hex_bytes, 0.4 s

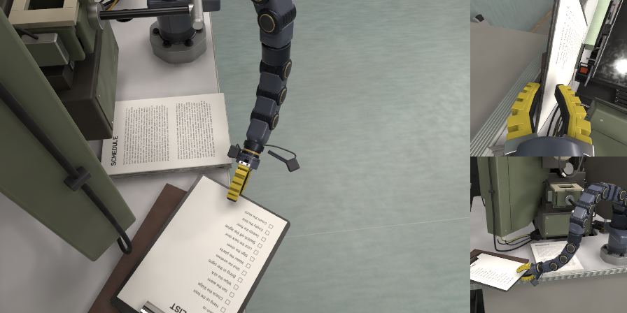R 8 706 323, -36 47 -81, -18 -88 -43, 20. Camera 1490, 1 86 51, 100 -1 0

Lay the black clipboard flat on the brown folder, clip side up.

8007D0823900800805CBE
